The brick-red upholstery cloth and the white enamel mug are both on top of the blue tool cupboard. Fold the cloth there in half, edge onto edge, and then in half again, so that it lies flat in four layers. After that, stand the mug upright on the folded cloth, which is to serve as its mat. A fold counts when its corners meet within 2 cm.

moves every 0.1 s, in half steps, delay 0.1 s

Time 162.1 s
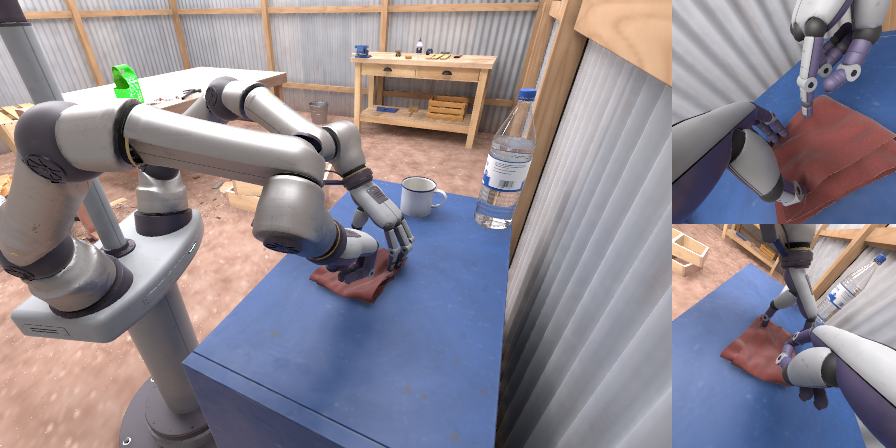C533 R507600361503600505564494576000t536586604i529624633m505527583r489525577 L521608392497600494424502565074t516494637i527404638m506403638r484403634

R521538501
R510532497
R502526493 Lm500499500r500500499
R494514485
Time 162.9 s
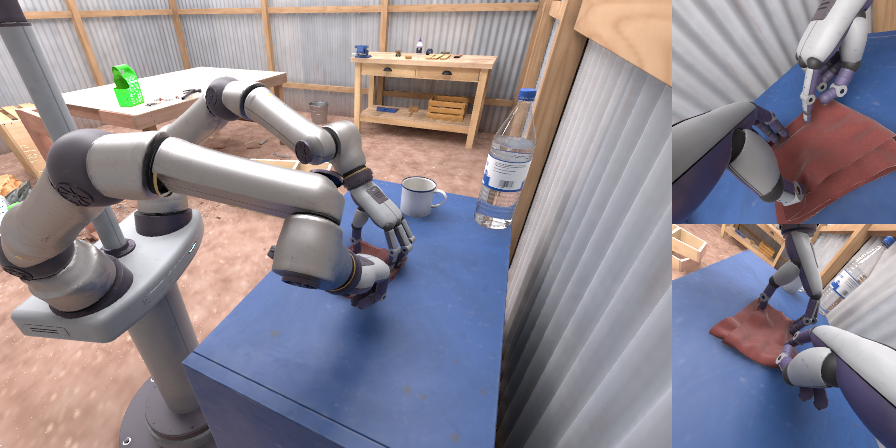C533 R510609356504600505565493576000t536586604i529625633m505527583r489525577 L521608392497600494424502565074t516494637i527403638m506403638r484403633

R475500464 Lr500500501
R479492469
R483482470i500499500
R483468475
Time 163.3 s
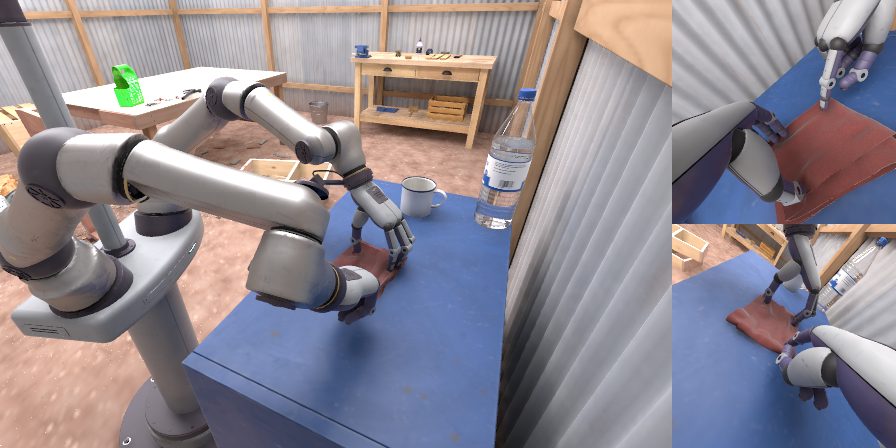C533 R505609348504600505565493576000t536586604i529625633m505527583r489525577 L521608392497600494424502565074t516494637i527403638m505403638r484402634

R481460474
R478458474
R480466477
R489478486 Lm500500499
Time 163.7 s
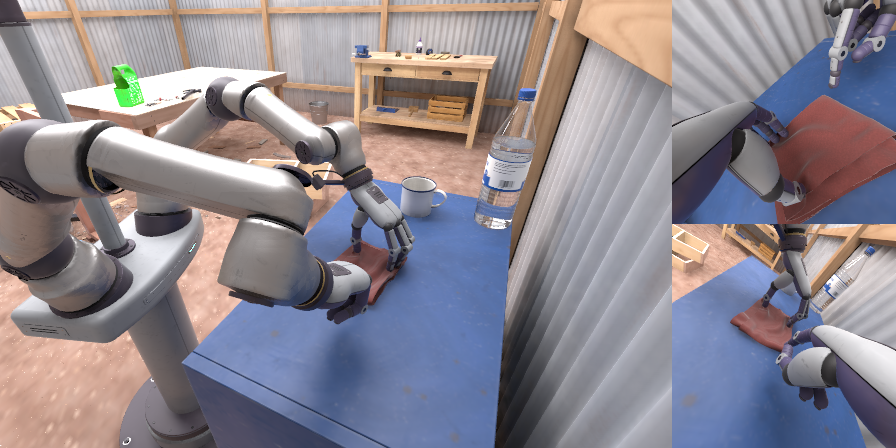C533 R500601342504600505565493576000t536586604i529624633m506527583r489525577 L521608392497600494424502565074t516494637i527403638m505403638r484402634

Lm500501500
R500500500 Lm500500501
hold
Lt500500501
L497506500
